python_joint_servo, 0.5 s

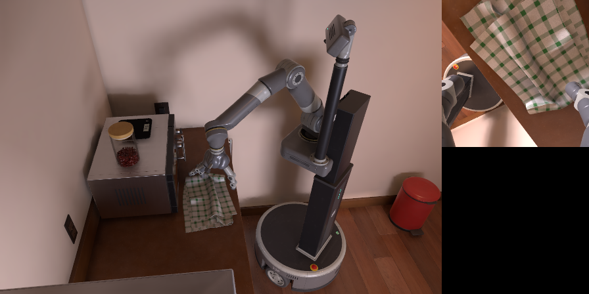R joints -74 30 -3 89 -18 72 39, 237 566 1077, 0 1 -100, 98 21 0, 137, tips 0 -81 176, 30 124 158, 0 79 178, -30 120 161. Torso joints 806. Camera -479 1373 2166, 50 -58 -64, -77 -64 -1
arm.servo_j([-1.297, 0.522, -0.044, 1.549, -0.319, 1.255, 0.684])
arm.gripper.move(0.137)
arm.move_thumb(0.000, -0.081, 0.176)
arm.move_index(0.030, 0.124, 0.158)
arm.move_middle(0.000, 0.079, 0.178)
arm.move_ring(-0.030, 0.120, 0.161)
torso.move(0.806)

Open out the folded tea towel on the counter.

arm.servo_j([-1.284, 0.519, 0.045, 1.586, -0.360, 1.224, 0.413])
arm.gripper.move(0.105)
arm.move_thumb(0.000, -0.068, 0.176)
arm.move_index(0.030, 0.124, 0.157)
arm.move_middle(0.000, 0.060, 0.178)
arm.move_ring(-0.030, 0.124, 0.157)
